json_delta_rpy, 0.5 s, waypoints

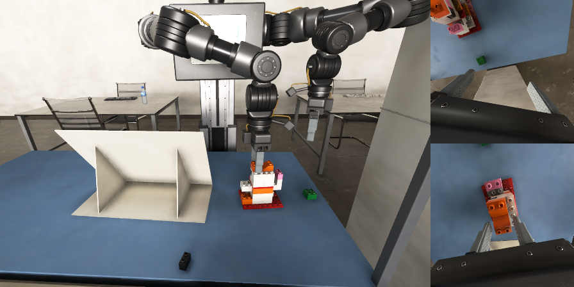R 445 105 132, 0 0 -100, 100 3 0, 44. L 352 312 203, 0 1 -100, -87 50 0, 110. Base. Camera 996 -26 436, -92 1 -38, 2 100 -2

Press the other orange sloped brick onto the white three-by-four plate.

{"right": {"position": {"x": -0.2, "y": -0.1, "z": 31.4}}, "left": {"position": {"x": 0.3, "y": 0.3, "z": -0.4}}}
